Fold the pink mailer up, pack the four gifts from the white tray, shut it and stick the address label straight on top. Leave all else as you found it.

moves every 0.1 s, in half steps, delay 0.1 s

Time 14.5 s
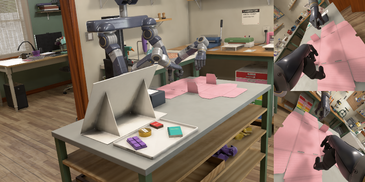C515 R548611710513599506588486545025t516519606i516575607m506544574r490540566l479539560e467607727 L594610760495599486539515591026t516482607i516425607m506456574r491460566l479461559e551606810

R404558537 L457562589e438530572
R414570535 L454570577e427526548
R445548521 L469546546e451516523
R480516507 L489514515
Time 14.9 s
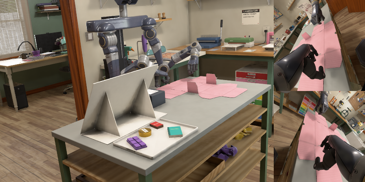C515 R527623718512599506588486545025t516519606i516575607m506544574r490540566l479539560e448615742 L584622780494599486539515591026t516482607i516425607m506456574r491460566l479461559e537613826

L500502500
hold
hold
hold
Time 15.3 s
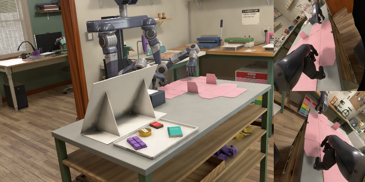C515 R525626719512599506588487545025t516519606i516575607m506544574r490540566l479539560e446616744 L583624781494599486539515591026t516482607i516425607m506456574r491460566l479461559e535613826

R496498504 L496498502
R496498504 L496498504
hold
hold
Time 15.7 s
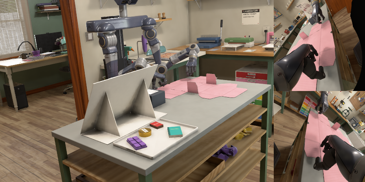C515 R524625720512599506588487545025t516519606i516575607m506544574r490540566l479539560e446616744 L583624782494599486539515591026t516482607i516425607m506456574r491460566l479461559e535613826

R498502500 L498502502
R498512496 L498516502502500500500
R500522494 L496530502502498500500
R502522496 L496530502
